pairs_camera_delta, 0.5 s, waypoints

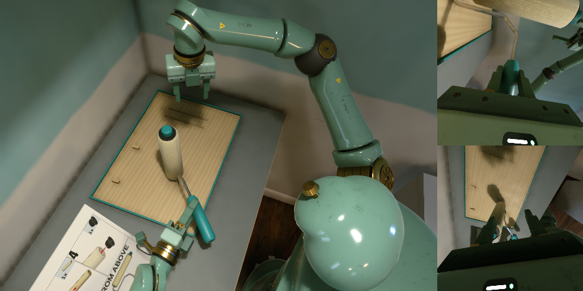R -70 -132 767, -5 53 84, 98 -13 14, 61. L -66 164 794, 46 -74 50, 5 -53 -84, 31. Base. Camera 911, 5 -53 -84

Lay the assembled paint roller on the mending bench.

R: position x=+50 y=-43 z=+51 rotation rx=+0.0 ry=+0.1 rz=-0.2 grip=+9 | L: position x=+0 y=+0 z=+0 rotation rx=-0.3 ry=+0.2 rz=-0.1 grip=-10
